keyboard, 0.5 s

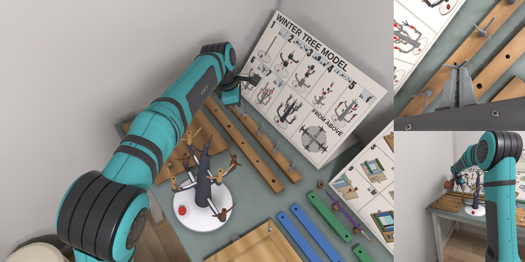R 141 858 700, 37 93 -3, -8 0 -100, 3. Base. Camera 925, 0 81 58, 100 0 0

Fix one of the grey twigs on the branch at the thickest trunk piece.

> a54 r40 s62 e40 x3
